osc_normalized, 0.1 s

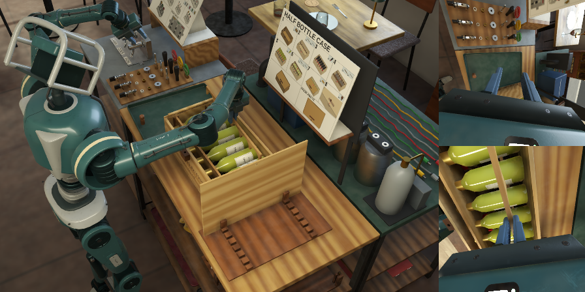R 603 -131 235, 1 7 -100, 99 -12 0, 7. L 488 354 390, 52 11 -84, 80 -41 44, 40. Base. Camera -240 -1199 1483, 41 56 -72, 81 -59 0

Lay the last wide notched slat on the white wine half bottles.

[0.002, 0.000, -0.032, 0.000, 0.000, 0.000, 1.00, 0.000, 0.000, 0.000, 0.000, 0.000, 0.000, 0.27, 0.000, 0.000, 0.000]
